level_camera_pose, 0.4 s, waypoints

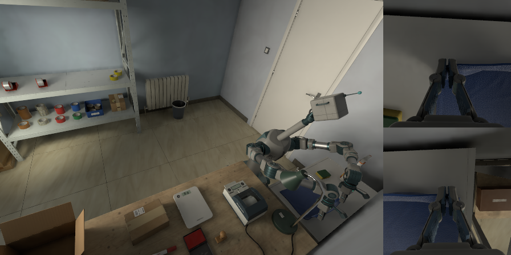R 914 1051 494, 13 96 -25, -89 0 -46, 3. L 1146 1052 619, 12 96 -24, -89 0 -46, 3. Base. Camera 1941, 6 63 78, 100 -9 0
R728763374513596475411500454003 L786763405512596476411500454003 B500500500

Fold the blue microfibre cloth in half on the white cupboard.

R719759393513596477411501454002 L777759424512597477411500454000
